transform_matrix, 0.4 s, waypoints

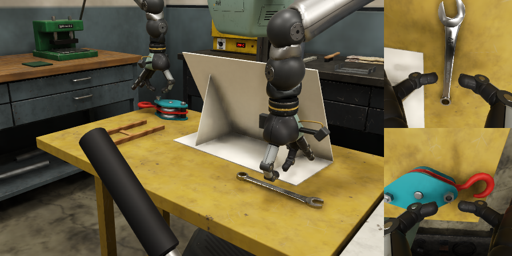R 345 -118 946, 0 -1 -100, 51 -86 0, 28, tips 0 -24 129, 23 101 131, 0 22 131, -23 101 131. L 344 567 904, -8 -3 -100, 93 34 -9, 28, tips 0 24 129, 23 -100 131, 0 -22 131, -23 -103 129. Base. Camera 864 1139 1263, -44 -84 -32, -89 46 0
right matrix: 0.863 0.506 -0.003 0.345 0.506 -0.863 -0.007 -0.118 -0.006 0.004 -1.000 0.946; gripper: 0.028; thumb: 0.000 -0.024 0.129; index: 0.023 0.101 0.131; middle: 0.000 0.022 0.131; ring: -0.023 0.101 0.131
left matrix: -0.346 0.935 -0.079 0.344 0.938 0.345 -0.032 0.567 -0.002 -0.085 -0.996 0.904; gripper: 0.028; thumb: 0.000 0.024 0.129; index: 0.023 -0.100 0.131; middle: 0.000 -0.022 0.131; ring: -0.023 -0.103 0.129
base: 0.000 0.000 0.000

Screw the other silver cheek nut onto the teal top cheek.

right matrix: 0.871 0.491 0.000 0.345 0.491 -0.871 0.003 -0.120 0.002 -0.002 -1.000 0.921; thumb: 0.000 -0.023 0.128; index: 0.023 0.103 0.129; ring: -0.023 0.103 0.129
left matrix: -0.346 0.935 -0.079 0.344 0.938 0.345 -0.032 0.565 -0.002 -0.086 -0.996 0.905; index: 0.023 -0.103 0.129
